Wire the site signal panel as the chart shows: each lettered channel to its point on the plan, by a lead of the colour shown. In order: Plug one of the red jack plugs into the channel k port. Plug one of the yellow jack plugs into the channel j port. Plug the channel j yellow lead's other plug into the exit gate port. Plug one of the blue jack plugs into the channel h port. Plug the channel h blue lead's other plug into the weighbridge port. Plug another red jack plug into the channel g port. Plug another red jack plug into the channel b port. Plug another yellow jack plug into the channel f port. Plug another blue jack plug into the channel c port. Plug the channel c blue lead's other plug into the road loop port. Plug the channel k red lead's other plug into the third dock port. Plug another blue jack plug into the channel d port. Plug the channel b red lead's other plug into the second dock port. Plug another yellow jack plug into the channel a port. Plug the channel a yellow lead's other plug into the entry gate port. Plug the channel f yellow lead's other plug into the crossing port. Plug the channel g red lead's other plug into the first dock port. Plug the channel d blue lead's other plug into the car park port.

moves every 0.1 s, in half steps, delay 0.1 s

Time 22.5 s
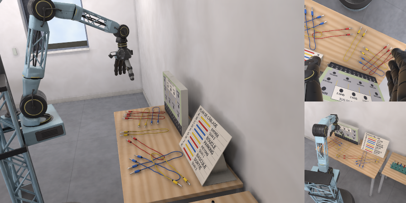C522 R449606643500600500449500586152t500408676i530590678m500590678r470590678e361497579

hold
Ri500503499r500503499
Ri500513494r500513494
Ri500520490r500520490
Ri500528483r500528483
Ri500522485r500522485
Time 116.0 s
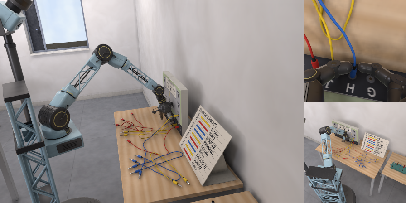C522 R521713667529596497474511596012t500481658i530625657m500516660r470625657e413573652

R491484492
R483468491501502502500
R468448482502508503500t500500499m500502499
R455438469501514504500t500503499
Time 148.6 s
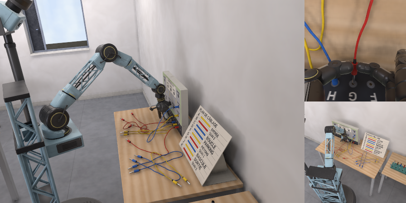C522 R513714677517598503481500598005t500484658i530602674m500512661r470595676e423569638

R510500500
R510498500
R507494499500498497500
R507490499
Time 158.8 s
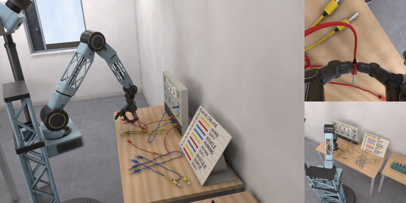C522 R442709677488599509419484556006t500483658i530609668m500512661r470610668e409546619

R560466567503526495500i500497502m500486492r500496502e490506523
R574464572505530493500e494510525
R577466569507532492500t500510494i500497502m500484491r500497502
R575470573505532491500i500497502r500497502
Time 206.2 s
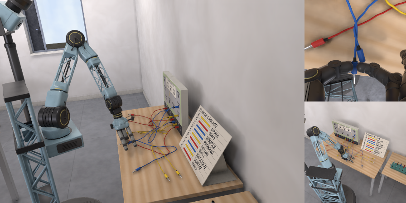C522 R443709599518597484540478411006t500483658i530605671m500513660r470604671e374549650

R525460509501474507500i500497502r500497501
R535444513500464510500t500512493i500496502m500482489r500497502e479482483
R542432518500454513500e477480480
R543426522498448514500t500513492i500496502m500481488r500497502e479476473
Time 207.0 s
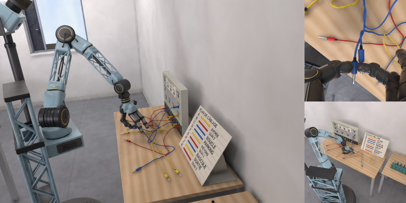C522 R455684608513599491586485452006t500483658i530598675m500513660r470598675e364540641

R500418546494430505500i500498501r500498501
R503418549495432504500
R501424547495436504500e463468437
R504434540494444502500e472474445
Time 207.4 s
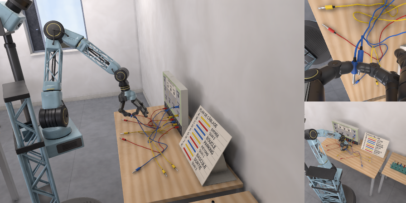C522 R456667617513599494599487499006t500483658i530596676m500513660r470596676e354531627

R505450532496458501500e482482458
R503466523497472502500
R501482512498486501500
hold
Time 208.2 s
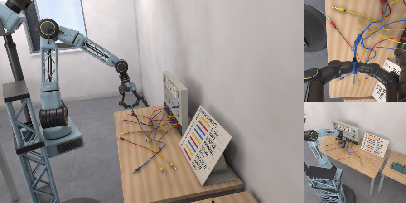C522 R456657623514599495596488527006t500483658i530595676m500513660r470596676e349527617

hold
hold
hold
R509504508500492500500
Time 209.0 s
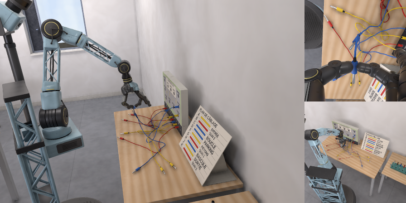C522 R461660628514599496591488540006t500483658i530595676m500513660r470596676e353528620

R561534559497450500500e552536563
R566534558499448498500e562530540
R568534558499446496500e567524524
R571534561499446496500e570524518
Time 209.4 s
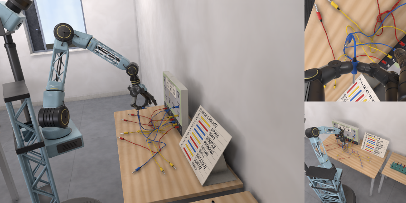C522 R474667639515599499571490569006t500483658i530595676m500513660r470596676e364536634

R573534567500444497500e575526518
R576534570502440496500e576530516
R577536572502438496500
R577538572501440494500
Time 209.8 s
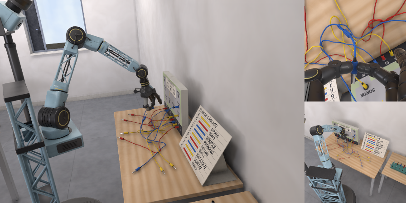C522 R489674653516599504538490592006t500484658i530595676m500513660r470596676e379542638

R578540571501440494500
R574540569502444496500
R569536563502450496500e574544510
R561530551503462495500e561542510
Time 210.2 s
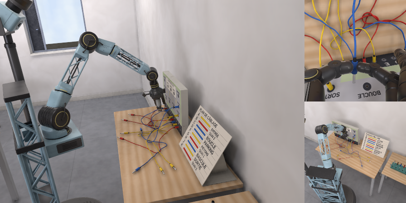C522 R504683667515598509498491600006t500484658i530595676m500513660r470596676e396551641

R548522536503476498500
R536512517503488498500
R523506507
R511504504
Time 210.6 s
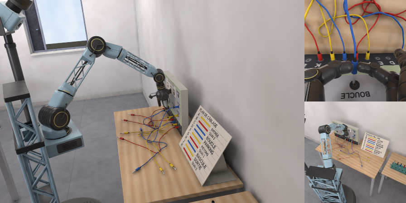C522 R514687673515598513482490598006t500484658i530595676m500513660r470596676e407559643

hold
hold
hold
hold
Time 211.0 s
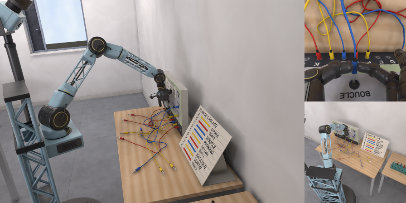C522 R515687673515598513482490598006t500484658i530595676m500513660r470596676e408559643

hold
hold
hold
hold
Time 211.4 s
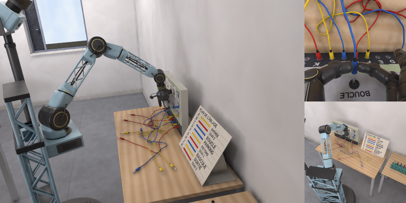C522 R515687674515598513482490598006t500484658i530595676m500513660r470596676e408559643

hold
hold
hold
hold
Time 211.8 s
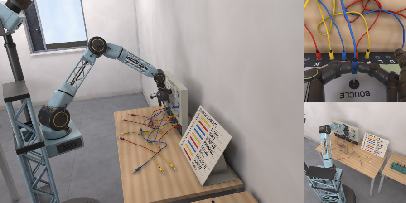C522 R515687674515598513482490598006t500484658i530595676m500513660r470596676e408559643

hold
hold
R501502502500500497500
R504506502503500490500
R505506503501500489500
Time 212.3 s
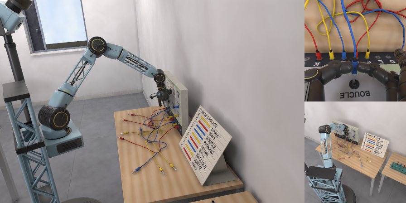C522 R515687674516598513482490598006t500484658i530595676m500513660r470596676e408559643

R507504502501500492500
R510502503
R511500501500500497500
R508496501500498497500
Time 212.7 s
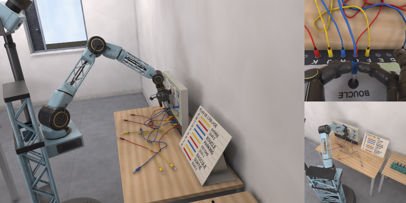C522 R516688674521597514482490598006t500484658i530595676m500513660r470596676e407559643

R506492501
R504488499500496497500
R503486498
R503484498502496496500
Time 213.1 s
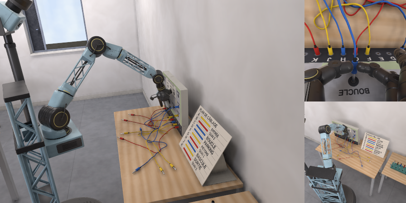C522 R517687674522596515480490597005t500484658i530595676m500512660r470596676e407558642

R504484499502496496500
R506486501501494494500
R507492502502492493500
R508498504502490493500
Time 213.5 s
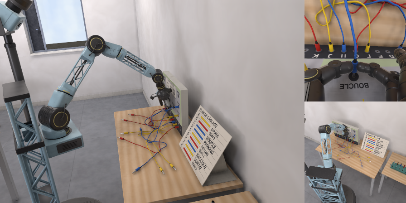C522 R518685674524596516477490597006t500484658i530595676m500512661r470596676e406557640

R510498503502488493500
R508500504501490494500
hold
hold
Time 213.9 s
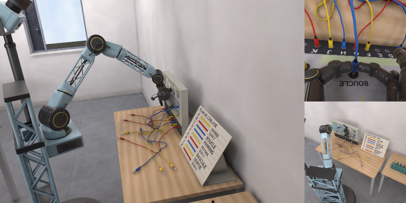C522 R520685674527595518470490595006t500483659i530595676m500513661r470596676e407555638

hold
R502500503t500510494i500499500m500485492r500499500
R501500502500500500500t500503498i500499500m500495498r500499500
R500502500t500499500i500501500m500500501r500501500
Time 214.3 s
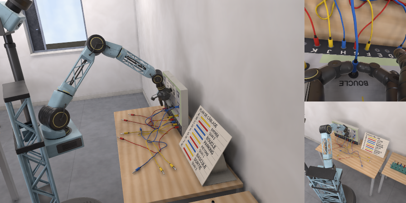C522 R520685674527594519470490595006t500483659i530595676m500513661r470595676e407555638

Ri500501500m500501500r500501500
R497502500500498500500t500499500
R494502499t500498500m500501500
R488502497502498496500t500497500m500502500e489492499
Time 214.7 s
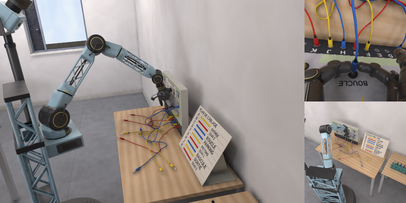C522 R520685674527594519470490595008t500482659i530596676m500514661r470596676e407555638

R482502496502496493500t500503498i500528481m500495497r500528481e485486494
R480504498502496493500t500508496i500523486m500488493r500523486
R486506498502496493500t500510496i500509495m500486493r500509495
R493510498502496493500t500509496i500492505m500487493r500492505
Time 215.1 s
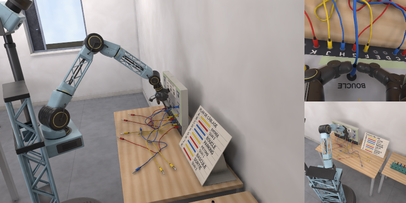C522 R517685674531593521467490594006t500483658i530617663m500512660r470617663e405553636

R497506500503496495500t500509495i500492506m500487492r500492506
R500504500t500511494i500492505m500484490r500492505
R504502502t500512493i500492505m500482489r500492505
R512500503t500513493i500494503m500480488r500493504
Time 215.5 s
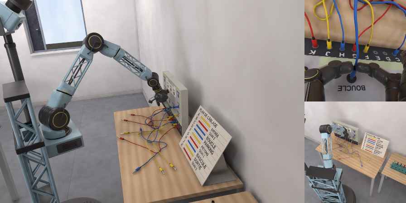C522 R516687674533592523465490593003t500484657i530607671m500511660r470607670e406552634

R519498505i500495503r500494503
R528498506i500496502r500496502
R532498508i500496502m500480488r500496502
R532498508r500496502
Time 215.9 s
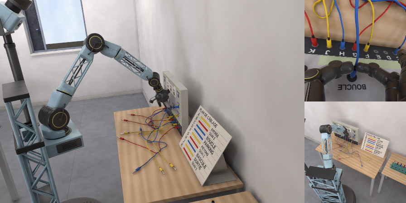C522 R518686674533592523465489593003t500485657i530600674m500511660r470600674e407553634

R526498507r500497501
R519500505t500509495i500506497m500486491r500505497
Rt500503498i500516490m500496497r500517490
R510498503t500498501i500516490m500504501r500522486
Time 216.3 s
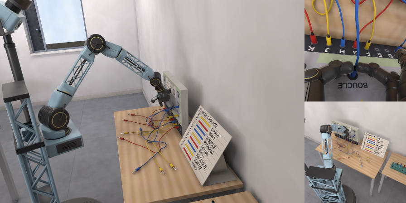C522 R520686674533592522466489593003t500485657i530601674m500511659r470600674e408554635

R498498501t500497501i500516489m500504501r500519487
R497500500i500514489m500504502r500514489
R497502500t500498501m500503501
Rm500501500
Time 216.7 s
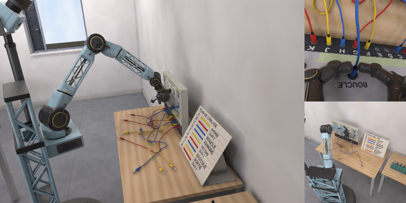C522 R520686674533592523465490593010t500482657i530621660m500516660r470623659e408553634

R498500501r500501499
Rm500499500
Rt500501500
R500498497t500497500m500503500
R499496498m500503500
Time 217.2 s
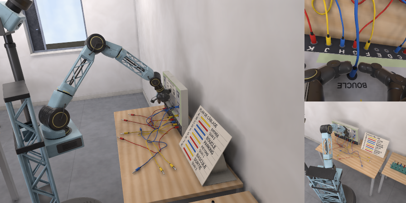C522 R520686675533592523465490593011t500482658i530625657m500516660r470624657e408553634

R493488498
R486478498500502500500t500499500
R474470493500512500500
R460466485498526501500
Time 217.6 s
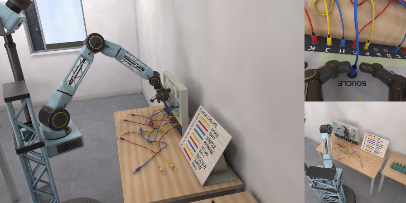C522 R519684674533592523465490593016t500479658i530625657m500518660r470624657e406552634

R451474480498538504500e425486541
R452482481499546506500e424498555
R456492483499552506500
R454496483499554506500
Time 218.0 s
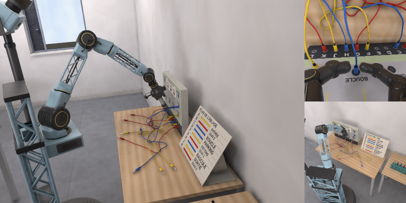C522 R510679671536592515489489599016t500479658i530625657m500519660r470625657e393548640

R448498482499558506500
R446500479499562506500
R443502479501568507500e424542575
R437504475502578509500
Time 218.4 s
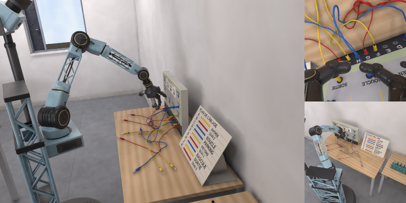C522 R500678667535594502529488595016t500479658i530625657m500519660r470625657e379551651

R435504475503584508500
R435504472505586506500
R438506473505586506500e447556559
R441510473505586506500e456560557
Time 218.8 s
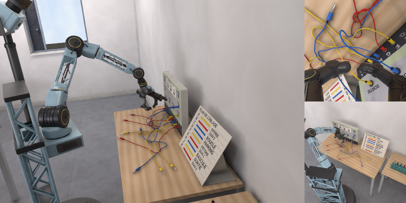C522 R487679662527595487576487564016t500479658i530625657m500519660r470625657e365560664

R442514474505586503500e463556550
R442516472507586502500e470548539
R443516469508586501500e476544534
R447518471507586499500e481542530
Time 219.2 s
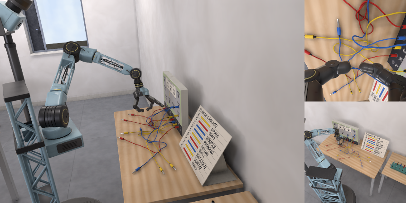C522 R474681656515597480599486508016t500479658i530625657m500519660r470625657e357570674

R447518468507586499500e484540528
R448516467506584498500e483538524
R447516465506584498500e482536522
R448520467505584496500e482536522
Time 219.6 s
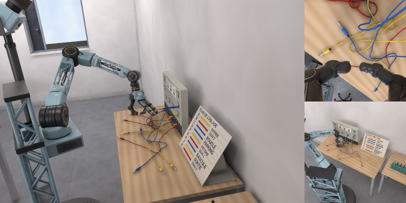C522 R463684650504598480585486449016t500479658i530625657m500519660r470625657e352578680

R450522468503584495500e480540523
R450524468502584493500e480542523
R451526467502584493500e480544523
R452526464502584493500e482544522
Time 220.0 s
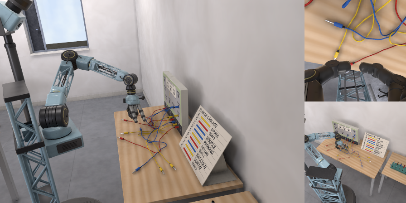C522 R452689643497598483540485410016t500479658i530625657m500519660r470625657e347586684

R448528462499584493500e480546520
R446528464498584494500e478546520
R448534467498580494500e479546519
R455538469496572495500e486550518
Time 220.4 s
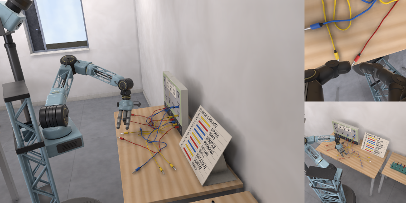C522 R441694636493599486480485403016t500479658i530625657m500519660r470625657e343595689

R465546474498556497500e494548518
R476552483496536498500
R488548491497518500500
R496536495
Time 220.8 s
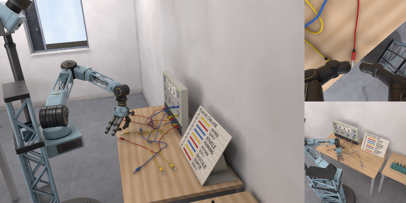C522 R434703631491599488442485420016t500479658i530625657m500519660r470625657e341605692

R500520497500502500500
hold
hold
hold
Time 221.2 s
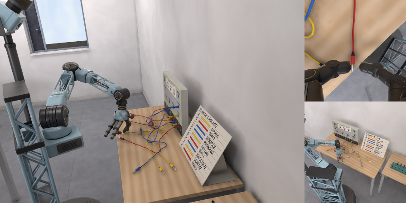C522 R433709631491599487440484422016t500479658i530625657m500519660r470625657e342608693

R497514500
R496530498e505518506
R496544498500498500500e509530508
R496550501e506528508
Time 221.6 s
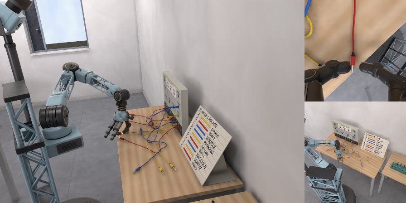C522 R432711631491599487440484422016t500479658i530625657m500519660r470625657e343609694

R498542501e505522506
R500526500t500502500m500498500e504516505
R499514498t500506500m500495500e504510502
Rm500495500e503504500
